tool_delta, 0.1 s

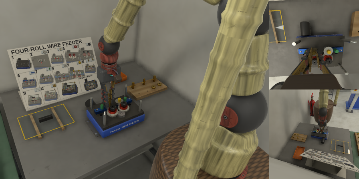R -71 613 783, 0 100 0, 82 0 57, 14. Base. Camera 726, 5 57 82, 100 -8 0

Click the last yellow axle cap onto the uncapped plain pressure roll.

R501500502500500500515 B500500500
